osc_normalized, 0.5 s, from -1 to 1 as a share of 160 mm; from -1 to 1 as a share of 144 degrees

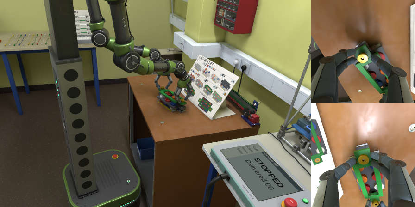R 516 -154 89, -2 0 -100, -100 0 2, 34, tips 0 -26 145, 12 25 147, -12 25 147. L 488 48 90, -2 1 -100, 87 -50 -2, 35, tips 0 27 146, 12 -25 146, -12 -25 147. Base. Camera -277 -1238 826, 42 76 -50, 88 -47 4

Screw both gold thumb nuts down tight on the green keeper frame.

[0.001, -0.009, 0.001, 0.000, 0.000, 0.000, 0.65, 0.000, 0.044, 0.004, 0.000, -0.055, 0.000, 0.000, -0.039, 0.001, -0.006, -0.007, -0.003, 0.000, 0.000, 0.000, 0.63, 0.000, -0.045, 0.000, 0.000, 0.033, 0.000, 0.000, 0.042, 0.000, 0.000, 0.000, 0.000]
